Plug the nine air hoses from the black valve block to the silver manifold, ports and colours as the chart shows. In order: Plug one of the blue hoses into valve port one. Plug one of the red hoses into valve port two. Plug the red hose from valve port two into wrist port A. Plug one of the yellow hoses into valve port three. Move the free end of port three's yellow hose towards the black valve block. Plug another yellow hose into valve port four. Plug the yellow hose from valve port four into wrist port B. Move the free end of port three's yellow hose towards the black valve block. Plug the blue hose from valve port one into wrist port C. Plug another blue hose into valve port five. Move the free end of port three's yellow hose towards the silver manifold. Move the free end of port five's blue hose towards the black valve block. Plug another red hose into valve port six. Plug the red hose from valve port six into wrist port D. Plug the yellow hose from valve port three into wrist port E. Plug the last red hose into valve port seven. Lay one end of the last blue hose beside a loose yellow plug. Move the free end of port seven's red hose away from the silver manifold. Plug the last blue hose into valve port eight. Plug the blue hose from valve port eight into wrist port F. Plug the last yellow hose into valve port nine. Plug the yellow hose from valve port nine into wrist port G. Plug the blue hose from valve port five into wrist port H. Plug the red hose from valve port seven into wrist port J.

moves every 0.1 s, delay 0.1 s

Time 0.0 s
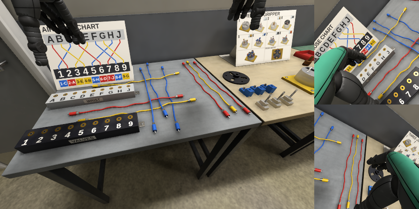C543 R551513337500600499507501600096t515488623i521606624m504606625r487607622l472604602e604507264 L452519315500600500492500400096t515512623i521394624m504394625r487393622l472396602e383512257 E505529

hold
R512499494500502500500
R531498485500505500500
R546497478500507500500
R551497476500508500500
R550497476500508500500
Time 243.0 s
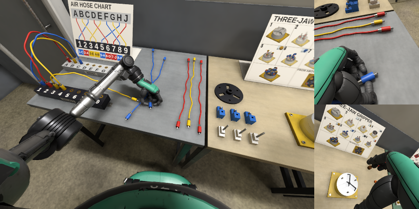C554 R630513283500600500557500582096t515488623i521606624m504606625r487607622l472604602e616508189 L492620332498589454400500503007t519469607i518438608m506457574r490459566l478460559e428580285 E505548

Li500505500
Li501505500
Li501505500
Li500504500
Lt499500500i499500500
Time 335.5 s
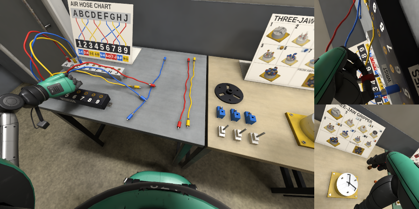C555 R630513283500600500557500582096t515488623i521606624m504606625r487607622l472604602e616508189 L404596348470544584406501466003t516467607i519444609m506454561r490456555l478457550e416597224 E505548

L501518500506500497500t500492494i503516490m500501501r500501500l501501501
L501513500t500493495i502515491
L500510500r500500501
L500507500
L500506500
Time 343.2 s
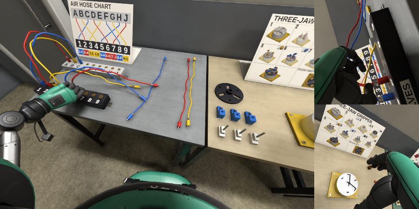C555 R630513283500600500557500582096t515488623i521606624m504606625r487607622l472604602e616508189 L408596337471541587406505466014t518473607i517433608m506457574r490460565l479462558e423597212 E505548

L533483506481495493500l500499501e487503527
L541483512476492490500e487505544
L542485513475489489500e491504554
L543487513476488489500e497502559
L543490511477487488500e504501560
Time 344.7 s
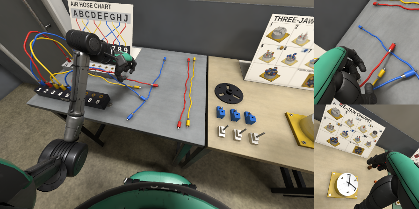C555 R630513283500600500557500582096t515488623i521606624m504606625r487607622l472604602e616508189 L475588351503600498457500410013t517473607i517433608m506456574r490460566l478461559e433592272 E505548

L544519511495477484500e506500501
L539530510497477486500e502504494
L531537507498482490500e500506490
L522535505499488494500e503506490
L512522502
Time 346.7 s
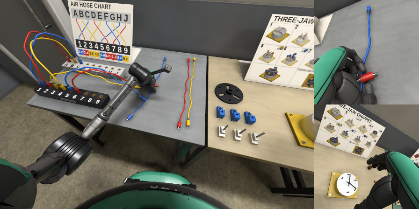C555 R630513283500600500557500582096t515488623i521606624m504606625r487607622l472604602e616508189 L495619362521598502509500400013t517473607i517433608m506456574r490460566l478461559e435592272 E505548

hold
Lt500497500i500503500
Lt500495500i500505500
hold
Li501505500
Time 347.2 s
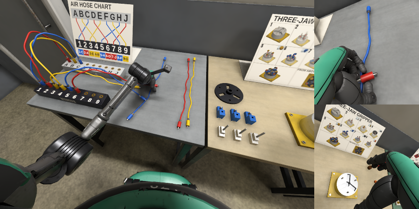C555 R630513283500600500557500582096t515488623i521606624m504606625r487607622l472604602e616508189 L495619362521598502509500400008t517469607i518436608m506456574r490460566l478461559e435592272 E505548

Li501505500
Lt500499500i501505500
Lt500498500i500505500
Lt500498498i500504498
Lt501488493i502511493m500500497r500500498l500500498
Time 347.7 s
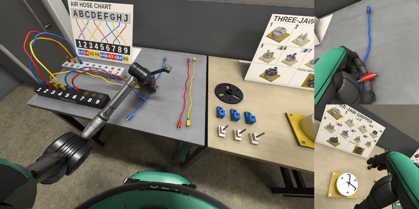C555 R630513283500600500557500582096t515488623i521606624m504606625r487607622l472604602e616508189 L495618362521598502509500400004t517468607i518442608m506456574r490460566l478461559e435592272 E505548

Lt502480488i504518487r500500497l501500497
L500497500t503477486i505521485m500500497
L500485500t503478487i505521486m500500497r500500497l501499497
L500474500m500500497r500500497
L500478500m500500497l500500498
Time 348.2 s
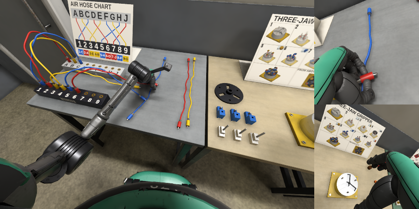C555 R630513283500600500557500582096t515488623i521606624m504606625r487607622l472604602e616508189 L495613362521598502509500400001t518466606i518443608m506456569r490460562l479460555e436591273 E505548

L500490500i505521485m500500497r500500497l500500498
hold
Lm500500497r500500497l500499498
hold
L500494500500502501500m500500497r499499498l500499498
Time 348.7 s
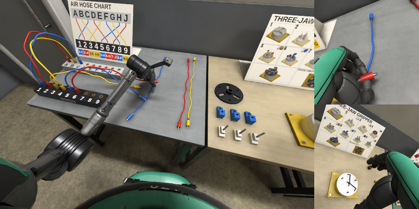C555 R630513283500600500557500582096t515488623i521606624m504606625r487607622l472604602e616508189 L495611362521598502509500400001t518465606i518442608m507456565r491460558l479459552e436591274 E505548

L500483500500506502500
L498465500500510504500
L494449502500512507500m500499499r500499499l500499500
L486441504500513510500
L475443507501513513500
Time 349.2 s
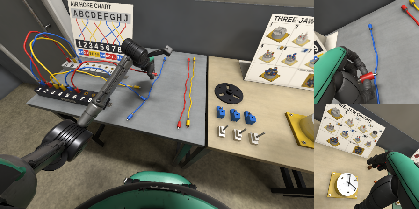C555 R630513283500600500557500582096t515488623i521606624m504606625r487607622l472604602e616508189 L493593363512599500493500400001t518465606i518442608m507455563r490458556l478458551e434584283 E505548

L462454510501513514500r500498499
L450469514502512515500
L442483517503511516500
L440492519504511517500
L439496519505510518500
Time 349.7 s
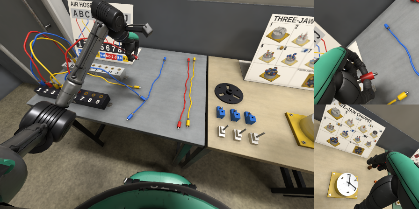C555 R630513283500600500557500582096t515488623i521606624m504606625r487607622l472604602e616508189 L464578371482598505471499404001t518465606i518442608m507455563r490457556l478458551e422573289 E505548

L440498519507510519500
L439499518508509519500e465488489
L439500518508509520500e466488487
L439500518509508521500
L440502519511508521500
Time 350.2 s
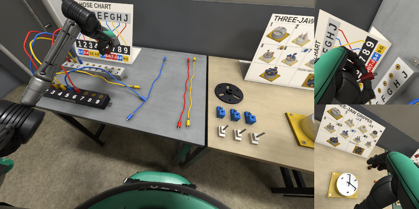C555 R630513283500600500557500582096t515488623i521606624m504606625r487607622l472604602e616508189 L432577381452584523456499410001t518465606i518442608m507455563r490457556l478458551e406567283 E505548

L441504520512507522500
L441506522513506522500
L444511525513505523500
L448517528514504523500
L457519527512503519500
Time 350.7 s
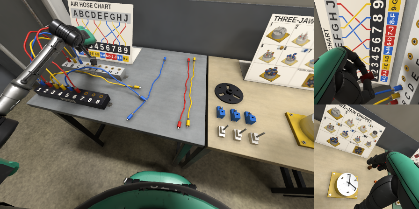C555 R630513283500600500557500582096t515488623i521606624m504606625r487607622l472604602e616508189 L405580393429557542449499414001t518465606i518442608m507455563r490457556l478458551e397565276 E505548

L466517523508502511500
L477511515504501505500
L490505507
L499501502
hold
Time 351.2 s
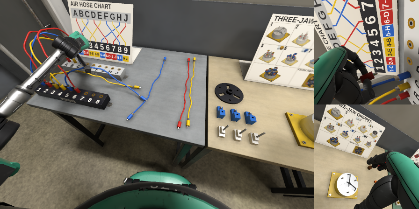C555 R630513283500600500557500582096t515488623i521606624m504606625r487607622l472604602e616508189 L395585400424546547447500415001t518465606i518442608m507455563r490457556l478458551e397566276 E505548

hold
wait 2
L500516500504500504500
L501531500507500509500
L502538499507500510500
L501530499506500508500
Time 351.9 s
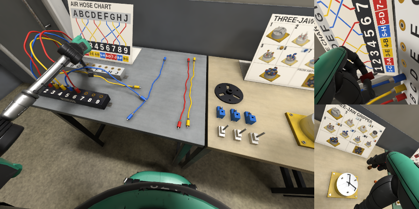C555 R630513283500600500557500582096t515488623i521606624m504606625r487607622l472604602e616508189 L395594400421536550447501415001t518465606i518442608m507455563r490457556l478458551e400572274 E505548

L501523499504500504500
L501517500502500502500
L500509500
hold
hold
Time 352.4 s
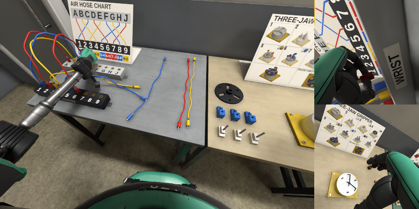C555 R630513283500600500557500582096t515488623i521606624m504606625r487607622l472604602e616508189 L395601400419530551447502415001t518465606i518442608m507455563r490457556l478458551e403576273 E505548

hold
hold
L500501500
L500502500
L500503500
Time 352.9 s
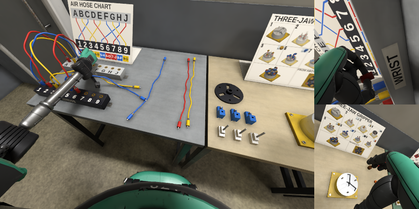C555 R630513283500600500557500582096t515488623i521606624m504606625r487607622l472604602e616508189 L395601400419530551447502415001t518465606i518442608m507455563r490457556l478458551e404576273 E505548

L500504500
L500505500
L500505500
L500504500499500500500
hold
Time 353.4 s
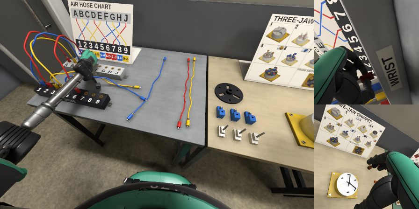C554 R630513283500600500557500582096t515488623i521606624m504606625r487607622l472604602e616508189 L395603400419530551447502415001t518465606i518442608m507455563r490457556l478458551e404576274 E505548

hold
hold
L499505500
L499508499
L498510499
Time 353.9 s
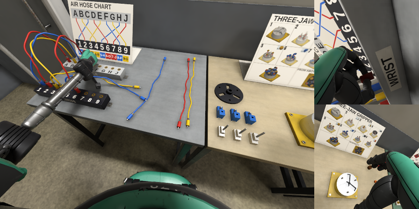C554 R630513283500600500557500582096t515488623i521606624m504606625r487607622l472604602e616508190 L395603400419530551447501415001t517465606i518442608m507455563r490457556l478458551e404576274 E505548

L497511499
L497512499
L497513499
L496513499
L496512498
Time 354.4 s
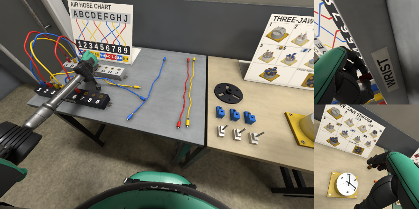C554 R630513283499600501557500582096t515488623i521606624m504606625r487607622l472604602e615508190 L394604400420530551447502415001t516465605i518442608m507455563r490457556l478458551e404577274 E505548

L496512497
hold
hold
hold
hold
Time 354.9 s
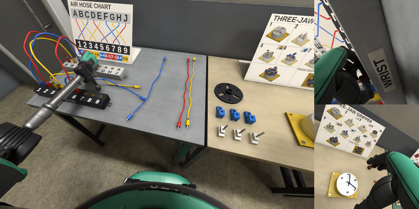C555 R630513283499600500557500582096t515488623i521606624m504606625r487607622l472604602e615508189 L394605400420531551447502415001t517464605i518442608m507455563r490457556l478458551e404577273 E505548

L499504499
L500500501
L500498501
L500497501
L499497500
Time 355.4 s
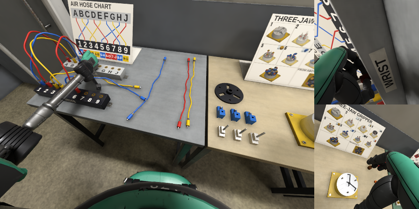C555 R630513283500600500557500582096t515488623i521606624m504606625r487607622l472604602e616508189 L395605400420531551447501415001t518465605i518442608m507455563r490457556l478458551e405577273 E505548

hold
L500497500
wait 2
L500499500t500489494i502512493
L500500500t499500500i500501500
Lt500501500i500499500
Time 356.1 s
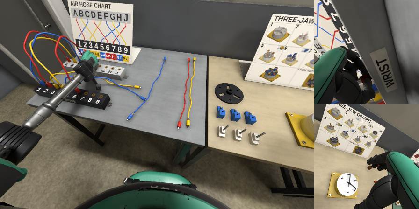C555 R630513283500600500557500582096t515488623i521606624m504606625r487607622l472604602e616508189 L395605400419531551447501415002t518465606i518442608m507455563r490457556l478458551e405577273 E505548

Lt500502500i500498500
Lt500502500
L501501499t500503499i500498499
L507499495t499508501i499492499m500501504r500502504l501502502
L513496491i499492499m500501506r500501503l500501502e495500495
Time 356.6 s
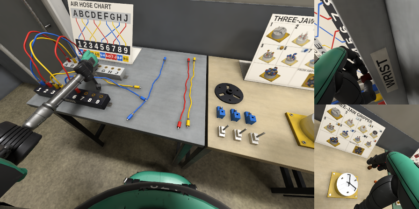C555 R630513283500600500557500582096t515488623i521606624m504606625r487607622l472604602e616508189 L396604399419531551447501415009t518470606i518438608m507455563r490457556l478458552e405577273 E505548

L516491490t499503501i499495500m500500506r500502507l501502506
L514487491m500500506r500500504l500500504
L513484492m500500506r500500504l500501502
L511483493r500500502l500500502
L510482493r500500502
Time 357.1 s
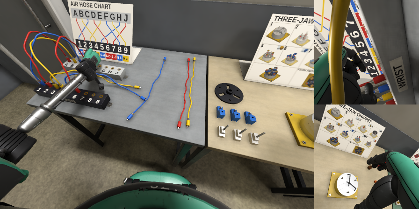C555 R630513283500600500557500582096t515488623i521606624m504606625r487607622l472604602e616508189 L403597394420531551447501415014t517473607i517432608m507456574r490459564l478460557e402576271 E505548

L511483493499500499500
L516483490495499491500r500501501l500500502
L521484487489498482500r500501501
L525485484486497477500
L527486483485497476500r500501501
